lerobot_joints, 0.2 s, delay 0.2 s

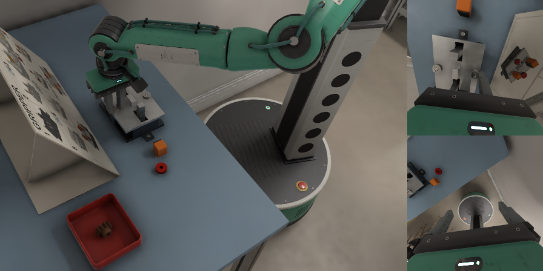R joints 19 7 -33 104 18 -115 38, 495 -80 217, 0 0 -100, 0 -100 0, 110. L joints 38 24 -53 64 44 -78 -40, 631 239 67, 0 0 -100, 93 36 0, 18. Torso joints 945. Base. Camera 692 951 889, -24 -57 -79, -96 24 12
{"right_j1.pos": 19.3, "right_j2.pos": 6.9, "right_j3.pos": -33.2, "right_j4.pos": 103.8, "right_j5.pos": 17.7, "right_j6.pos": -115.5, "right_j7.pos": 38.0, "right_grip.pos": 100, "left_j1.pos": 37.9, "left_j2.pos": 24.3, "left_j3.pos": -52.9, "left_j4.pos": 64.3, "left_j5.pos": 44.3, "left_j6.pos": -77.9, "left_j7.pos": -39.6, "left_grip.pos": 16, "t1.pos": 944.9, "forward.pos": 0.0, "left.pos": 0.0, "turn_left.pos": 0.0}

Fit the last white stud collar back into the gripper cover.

{"right_j1.pos": 19.3, "right_j2.pos": 6.9, "right_j3.pos": -33.2, "right_j4.pos": 103.8, "right_j5.pos": 17.7, "right_j6.pos": -115.5, "right_j7.pos": 38.0, "right_grip.pos": 100, "left_j1.pos": 37.8, "left_j2.pos": 24.1, "left_j3.pos": -52.9, "left_j4.pos": 63.8, "left_j5.pos": 44.1, "left_j6.pos": -77.5, "left_j7.pos": -39.7, "left_grip.pos": 0, "t1.pos": 944.8, "forward.pos": 0.0, "left.pos": 0.0, "turn_left.pos": 0.0}
